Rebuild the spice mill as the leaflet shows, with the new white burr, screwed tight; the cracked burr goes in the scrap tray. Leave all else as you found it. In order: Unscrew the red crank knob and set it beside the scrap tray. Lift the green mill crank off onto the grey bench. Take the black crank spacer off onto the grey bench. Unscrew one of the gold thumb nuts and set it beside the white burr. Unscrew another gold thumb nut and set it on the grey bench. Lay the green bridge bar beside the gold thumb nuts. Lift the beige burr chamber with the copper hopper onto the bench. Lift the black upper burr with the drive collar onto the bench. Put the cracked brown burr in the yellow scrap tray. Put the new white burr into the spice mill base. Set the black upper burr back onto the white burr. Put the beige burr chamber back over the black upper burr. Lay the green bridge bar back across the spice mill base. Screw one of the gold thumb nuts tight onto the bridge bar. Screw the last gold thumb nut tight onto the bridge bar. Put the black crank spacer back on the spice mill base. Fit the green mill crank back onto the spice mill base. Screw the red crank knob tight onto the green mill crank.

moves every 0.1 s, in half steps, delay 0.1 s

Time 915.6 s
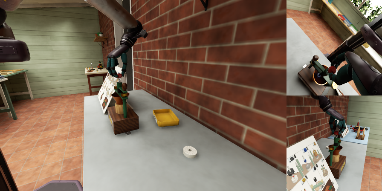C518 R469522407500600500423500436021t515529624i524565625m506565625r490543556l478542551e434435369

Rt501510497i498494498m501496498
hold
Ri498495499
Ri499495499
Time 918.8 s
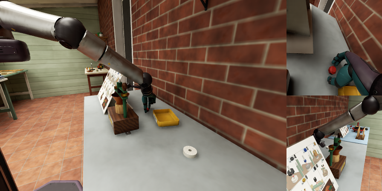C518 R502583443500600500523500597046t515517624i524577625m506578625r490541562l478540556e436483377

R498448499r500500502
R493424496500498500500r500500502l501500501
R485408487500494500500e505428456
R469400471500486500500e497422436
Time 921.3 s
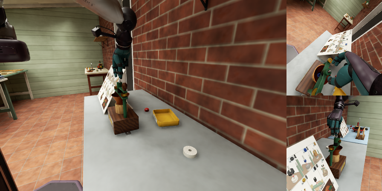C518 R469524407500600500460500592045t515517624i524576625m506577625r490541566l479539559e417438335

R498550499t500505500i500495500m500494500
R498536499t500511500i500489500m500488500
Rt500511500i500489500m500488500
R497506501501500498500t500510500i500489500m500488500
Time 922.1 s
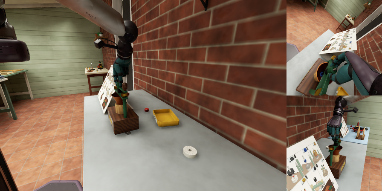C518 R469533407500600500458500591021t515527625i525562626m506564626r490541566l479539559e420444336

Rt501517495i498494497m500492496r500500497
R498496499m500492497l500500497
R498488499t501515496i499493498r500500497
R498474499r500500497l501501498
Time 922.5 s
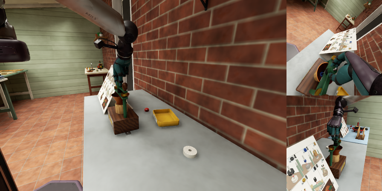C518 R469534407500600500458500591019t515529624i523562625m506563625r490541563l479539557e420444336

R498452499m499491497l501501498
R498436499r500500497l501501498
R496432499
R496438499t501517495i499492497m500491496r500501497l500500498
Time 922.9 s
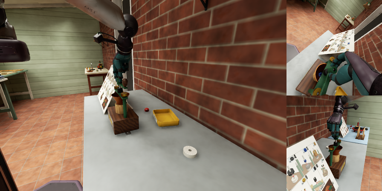C518 R469528406500600500458500591019t515529624i524562625m506563625r490541560l479540554e419440336

R496458501t501519494i499491497m500490496l499500498
R497476501t502521493i498490497m500489495r499501498
Ri498491497r499501498l500501498
hold
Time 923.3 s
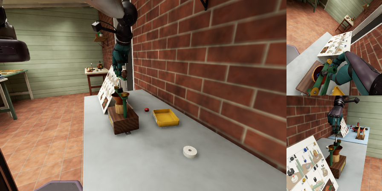C518 R469520406500600500458500591018t515529624i524562625m506562625r490542557l478541552e417435336

Rr500501499l500501499
hold
R489496495500512500500
R475492480500538500500e454476460
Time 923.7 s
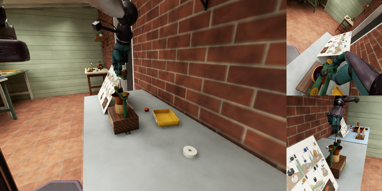C518 R469519406500600500458500591018t515529624i523562625m506562625r490543556l478542551e417435336

R456492465499568497500e420452441
R445500456499594497500
R442520457499610497500
R446544464499618497500
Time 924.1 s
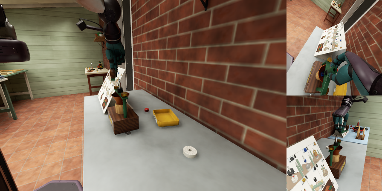C518 R463519401501600499496501600018t515529624i523562625m506562625r490543556l478542551e406429328

R454568473500620500500
R460586481500622500500
R465598485500622500500
R469602484496622499500e602462643
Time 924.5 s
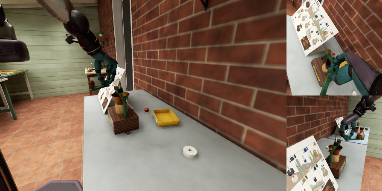C518 R455531397499600499561502579018t516529624i523562625m506562625r490543556l478542551e398414331

R472602481494622498500e616506637
R472606477492622500500e618552619
R466608475492620500500
R463610478493620502500
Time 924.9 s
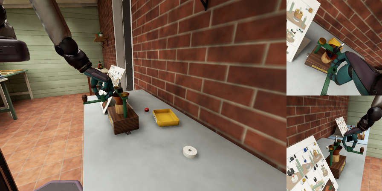C518 R451548395498600500598502520018t515529624i524562625m506562625r490543556l478542551e415413351

R464610480493618502500t501521493e591632564
R467612485495612503500e574642550
R471610491495594503500e556638534
R478604497497566503500
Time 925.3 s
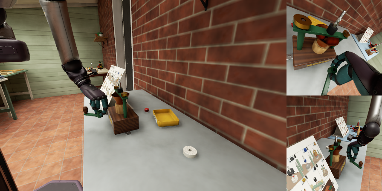C518 R446566391497600500589503455018t515529624i524562625m506562625r490543556l478542551e431433362

R485588500497540501500
R492566500
R496542499t501512497i499495499m500494498
R498522499t500501500i500499500m500499500
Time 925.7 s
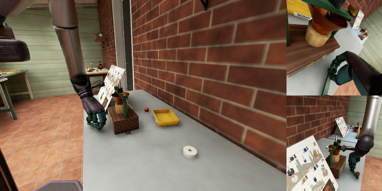C518 R443580391496600499576503435018t514529624i524562625m506562625r490543556l478542551e436451365

Rt500498500i500502500m500502500
Rt500496500i500504500m500504500
Rt500492500i500510500m500511500r500499502l500499501
Rt501488500i500513500m500514500r500499504l501499504
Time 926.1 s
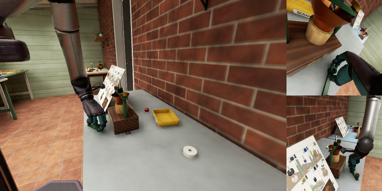C518 R443582391496600499576503435025t514526624i524565625m506565625r490543556l478542551e436453366

R498500499t501492500i500510500m500510500l501497504
Rt501497500i500505500m500504500r500499506l501499505
R498496499i500501500
R498476499r500499505l500500503
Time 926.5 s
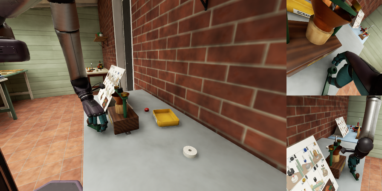C518 R443582391496600499576503435045t515517624i524576625m506577625r490541562l479539556e436453366

R498452499r500500502
R498428499500502500500r500500502l500500502e487434488
R499412502500506500500
R508400507500518500500
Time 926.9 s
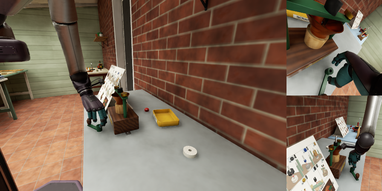C518 R444576391496600499576503435044t515517624i524576625m506577625r490540565l478539558e436447365

R519390514500532500500e475402500
R531382520501548498500e472404510
R538378526501558498500e470412509
R544376528501562498500e469420511
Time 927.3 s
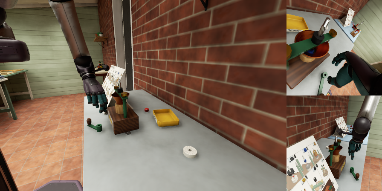C518 R447556393497600500562502421044t515517624i524576625m506577625r490541566l478540559e432432365

R543376530500564500500e471430512
R543376530498566499500e474440515
R543376530498566499500e478450516
R546382533499570497500e485464522
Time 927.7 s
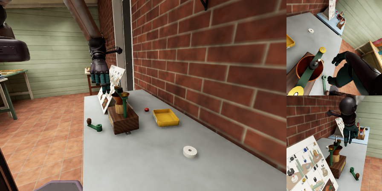C518 R455536398498600501529501404044t515517624i524576625m506577625r490541566l478540559e427419367

R551396537499574497500e497484529
R555454540498574499500
R555520540498568499500
R541568530498550499500
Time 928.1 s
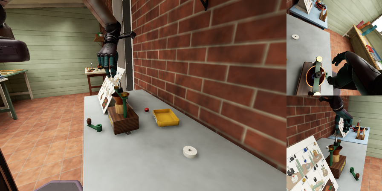C518 R464521404500600501488500401044t515517624i524576625m506577625r490541566l478540559e426416371

R526578518498530499500
R509554505
R500526500
hold
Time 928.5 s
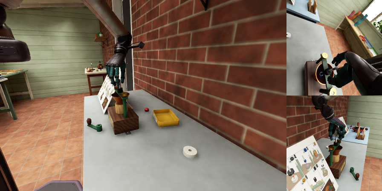C518 R469533407499600500470499405044t515517624i524576625m506577625r490541566l478540559e433428378

hold
hold
R498514499
R498528499
R498536499
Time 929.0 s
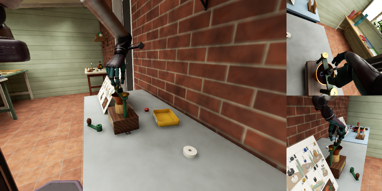C518 R469534407500600500470500405044t515517624i524576625m506577625r490541566l478540559e433429378

R497534501t500506500i500494500m500494500
R498524499t500512500i500488500m500488500
Ri500488500m500488500
R498504499t500510500i500488500m500487500
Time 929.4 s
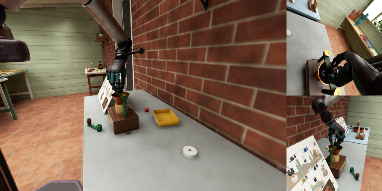C518 R469539407499600500470499405034t515522624i524571625m506571626r490541566l478540559e435433379

Rt500509500i500495500m500494500
Rt500499500i500499500m500499500
Rt500504498i499499499m500499498
Rt501508497i499496498m500496497r500500497l501500498
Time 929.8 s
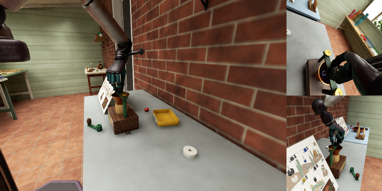C518 R469540407500600500470500405021t515528625i524564626m506563626r490541566l478540559e435433379

Rt501511496i499495498m500495497
R498490499t501510497r500500497l501501497
R498474499t501511498i499494499m500495499r500500497
R498448499l500500498
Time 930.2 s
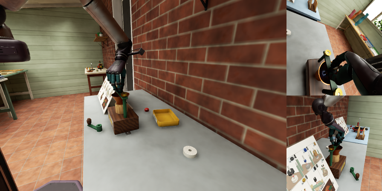C518 R469540407500600500470500405019t516529624i524563625m507563625r490541563l479540556e435433379

R498422499r500500497l500500498
R496408499m499494498r500500497l500500498
R496410499
R496432499r500501497l500501498
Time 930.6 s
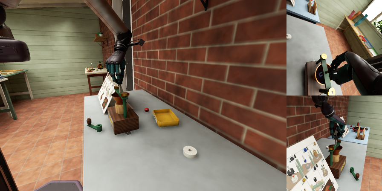C518 R469527407500600500470500405019t516529624i524563626m506563626r490540559l479540554e432426378

R498460499
hold
Rt500510497m500495498r499501499l500501498
hold
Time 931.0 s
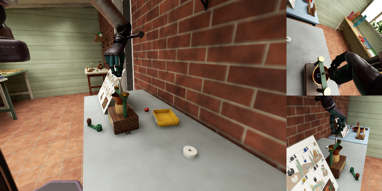C518 R469521407500600500470500405019t516529624i524563626m506562626r490541557l478541552e429421377

hold
R501494469501502498500r500501499
R503490436e487490456
R506498401500504500500
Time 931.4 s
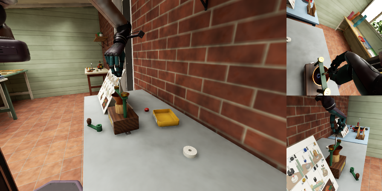C518 R469520405500600500470500405019t515529624i524563626m506562626r490542556l478542551e429420376

R507516385500506500500
R507544383500506500500
R507566391500506500500
R506584401500506500500
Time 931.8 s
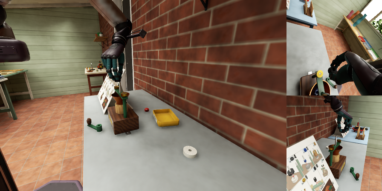C518 R471524387500600500467500406019t515529624i524563626m506562625r490543556l478542551e426420366

R503594409500506500500
R503600411500506500500
R504602413
R504602413501506498500
